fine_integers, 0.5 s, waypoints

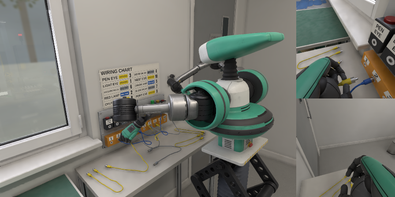R 448 -197 282, 44 -30 -85, -57 -82 0, 10, tips 17 29 106, 17 65 108, 6 43 74, -10 40 66, -21 39 59. L 513 273 130, 53 -13 -84, 3 -98 18, 2, tips 17 -34 106, 18 -57 108, 6 -45 63, -10 -43 56, -22 -42 51. Base. Camera -371 810 666, 74 -61 -27, -65 -76 -5
44767,-19735,28192,27427,-8519,7933,1039,1724,2898,10616,1742,6526,10781,629,4347,7416,-1001,4004,6610,-2092,3950,5907,51289,27340,12991,28619,1189,8168,154,1750,-3418,10616,1846,-5670,10789,614,-4474,6300,-1009,-4326,5603,-2184,-4205,5107,0,0,0

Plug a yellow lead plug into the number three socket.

44761,-19737,28179,27427,-8522,7930,1071,1722,2863,10653,1713,6569,10771,622,4364,7367,-1007,4002,6565,-2140,3954,5872,52540,23320,11991,28615,1174,8156,0,1928,-4811,9895,2139,-4347,9974,615,-4459,6350,-1001,-4280,5599,-2129,-4167,5104,5,2,0
